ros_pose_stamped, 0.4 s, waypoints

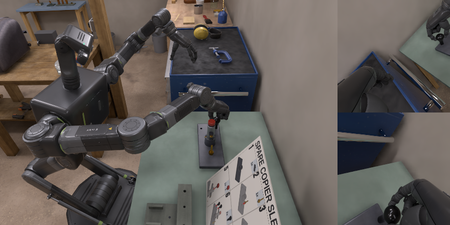R 611 199 891, 0 2 -100, 73 69 1, 12, tips 8 29 124, 21 67 125, 6 45 69, -10 42 62, -22 40 57. L 393 430 1058, 0 0 -100, -100 0 0, 96, tips 15 12 123, 21 -106 124, 4 -106 125, -13 -107 122, -28 -104 102. Base. Camera 681 -625 1617, -26 72 -64, 95 30 -6
right_pose: {position: {x: 0.6108, y: 0.1985, z: 0.8912}, orientation: {x: -0.395, y: -0.918, z: -0.008, w: 0.002}}
right_gripper: {position: 0.0119}
right_thumb: {thumb_x: 0.0080, thumb_y: 0.0287, thumb_z: 0.1243}
right_index: {index_x: 0.0215, index_y: 0.0666, index_z: 0.1251}
right_middle: {middle_x: 0.0065, middle_y: 0.0446, middle_z: 0.0689}
right_ring: {ring_x: -0.0098, ring_y: 0.0418, ring_z: 0.0618}
right_little: {little_x: -0.0218, little_y: 0.0405, little_z: 0.0566}
left_pose: {position: {x: 0.3934, y: 0.4302, z: 1.0579}, orientation: {x: 0.707, y: -0.707, z: 0.000, w: 0.001}}
left_gripper: {position: 0.0960}
left_thumb: {thumb_x: 0.0151, thumb_y: 0.0120, thumb_z: 0.1231}
left_index: {index_x: 0.0211, index_y: -0.1057, index_z: 0.1242}
left_middle: {middle_x: 0.0040, middle_y: -0.1062, middle_z: 0.1253}
left_ring: {ring_x: -0.0126, ring_y: -0.1069, ring_z: 0.1215}
left_little: {little_x: -0.0281, little_y: -0.1044, little_z: 0.1022}
base: {forward: 0.0000, left: 0.0000, turn_left: 0.000}

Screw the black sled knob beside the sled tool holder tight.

right_pose: {position: {x: 0.6100, y: 0.1980, z: 0.8931}, orientation: {x: -0.396, y: -0.918, z: -0.007, w: 0.001}}
right_gripper: {position: 0.0133}
right_thumb: {thumb_x: 0.0158, thumb_y: 0.0247, thumb_z: 0.1233}
right_index: {index_x: 0.0143, index_y: 0.0711, index_z: 0.1250}
right_middle: {middle_x: 0.0065, middle_y: 0.0446, middle_z: 0.0681}
right_ring: {ring_x: -0.0099, ring_y: 0.0418, ring_z: 0.0612}
right_little: {little_x: -0.0216, little_y: 0.0405, little_z: 0.0567}
left_pose: {position: {x: 0.3929, y: 0.4294, z: 1.0584}, orientation: {x: 0.707, y: -0.707, z: 0.000, w: 0.000}}
base: {forward: 0.0001, left: -0.0005, turn_left: -0.001}
